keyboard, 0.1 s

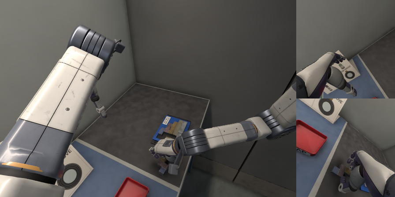R 26 589 340, 0 100 0, -81 0 59, 30, tips 16 16 107, 16 78 108, 6 43 74, -10 40 66, -22 39 59. L -198 291 346, 0 100 0, 89 0 -46, 96, tips 15 12 123, 21 -106 124, 4 -106 125, -13 -107 122, -28 -104 102. Base. Camera 1481, -4 60 80, 100 6 0

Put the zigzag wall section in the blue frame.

R> a1 f3 s1
